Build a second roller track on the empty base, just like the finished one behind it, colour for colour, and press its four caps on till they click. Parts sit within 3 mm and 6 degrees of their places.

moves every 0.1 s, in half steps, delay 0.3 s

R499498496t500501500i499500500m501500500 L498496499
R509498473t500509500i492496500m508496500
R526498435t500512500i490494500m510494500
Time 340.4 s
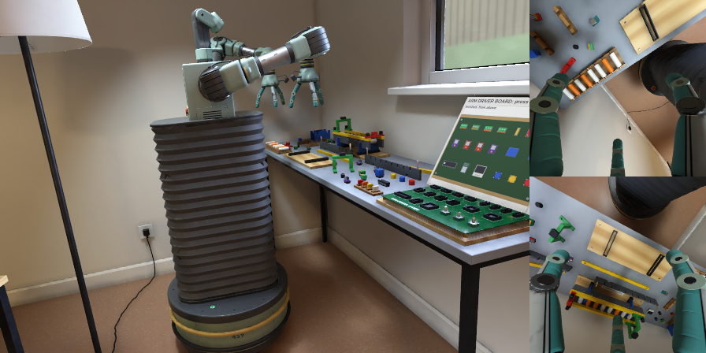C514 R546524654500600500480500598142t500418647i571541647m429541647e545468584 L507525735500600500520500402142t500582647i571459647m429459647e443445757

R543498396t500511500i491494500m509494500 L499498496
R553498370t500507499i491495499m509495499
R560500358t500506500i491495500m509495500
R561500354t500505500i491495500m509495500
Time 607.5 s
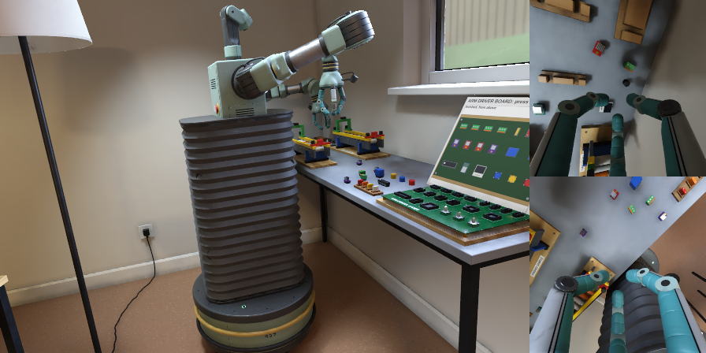C514 R563530606500600500411500455029t500478646i520511647m480511646e569466536 L582565770525597506551482584030t500523647i520489646m480489646e497511759

L505524497
hold
hold
hold
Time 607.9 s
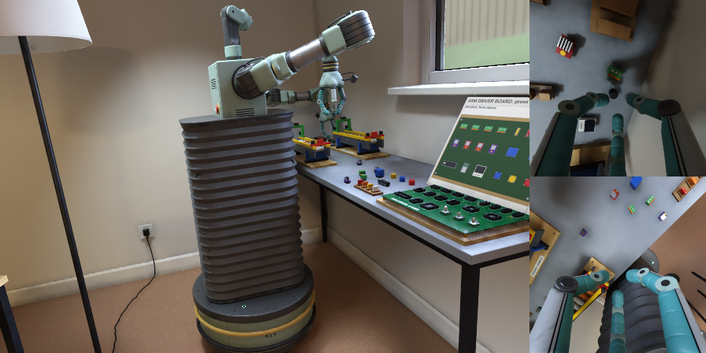C514 R563531606500600500411500455029t500478646i520511647m480511646e569466536 L591578774525597506551481584030t500523647i520489646m480489646e507517753

hold
L499496498
L499498498
L499506498499498498500
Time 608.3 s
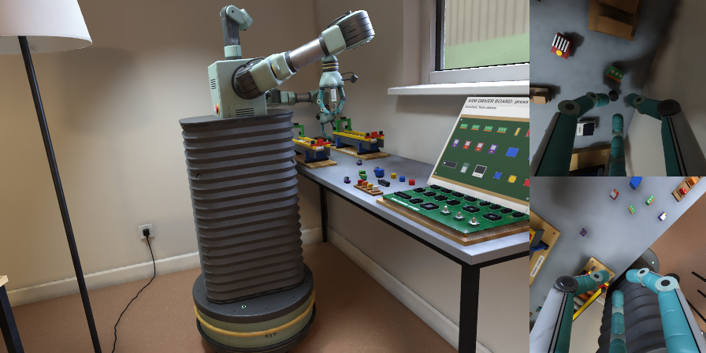C514 R563530606500600500411500455029t500478646i520511647m480511646e569466536 L591579773525596507551481584030t500523647i520489646m480489646e507517753

L499516496501498498500
L499530496
L499538496
L498532499
hold
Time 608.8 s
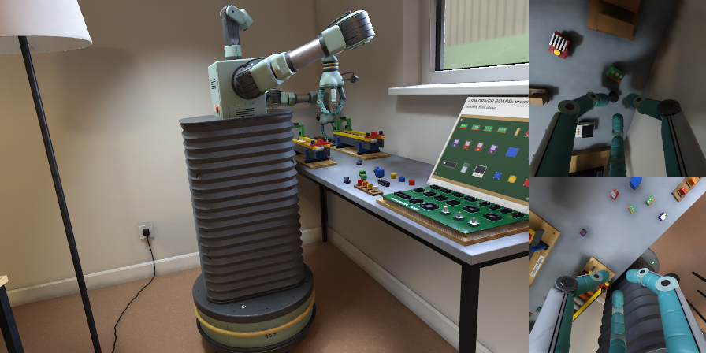C514 R563530606500600500411500455029t500478646i520511647m480511646e569466536 L591581773526596507551480584030t500523647i520489646m480489646e507518752

hold
hold
hold
Li502499501
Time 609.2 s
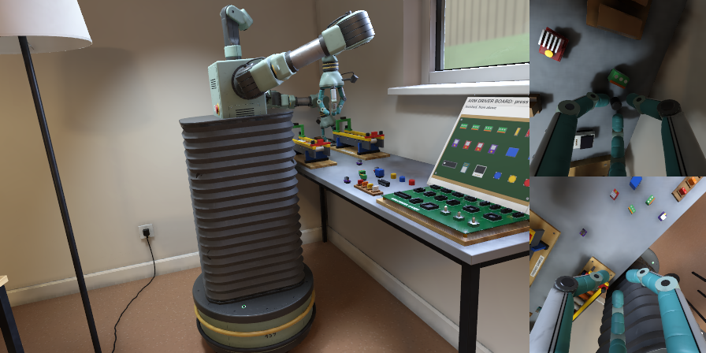C514 R563530606500600500411500455029t500478646i520511647m480511646e569466536 L592585773526596507550480584029t500523647i519489646m480489646e508521751

Lt500496500i499501501m503502500
L499504498t500490500i493505501m509505500
L499508498t500496499i497502500m504502499
L499510498t500492496i491505496m510505495
Lt500488494i487507493m514508492
L499506496i488507494m514508493
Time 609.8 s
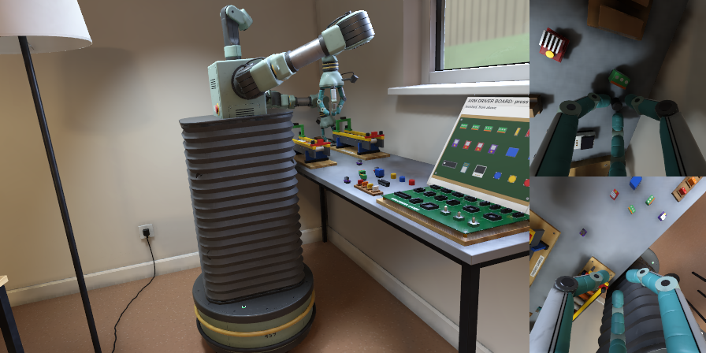C514 R563530606500600500411500455029t500478646i520511647m480511646e569466536 L591586773526596507550480584022t500519647i516491646m483490646e508521751

hold
hold
L499484496
L499464496
L495436489498502501500
